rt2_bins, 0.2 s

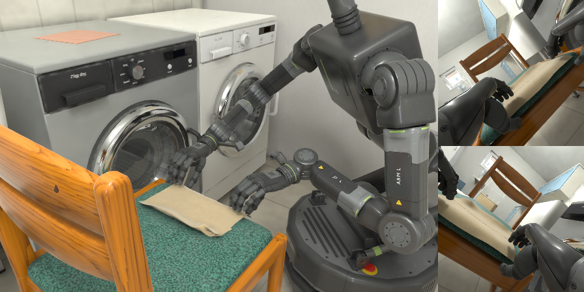R 616 -11 480, 43 47 -77, 52 57 64, 52, tips 15 14 124, 21 80 125, 4 81 125, -12 80 121, -27 83 109. L 469 132 479, 59 25 -77, -71 -30 -64, 52, tips 15 -14 125, 21 -80 126, 4 -81 125, -12 -80 122, -28 -83 110. Camera 644 896 1065, -13 -88 -46, -99 14 1

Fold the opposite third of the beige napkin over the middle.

0 133 132 126 128 128 128 119 128 128 128 128 128 128 128 128 128 128 128 128 128 128 128 133 133 126 128 128 128 116 128 128 128 128 128 128 128 128 128 128 128 128 128 128 128
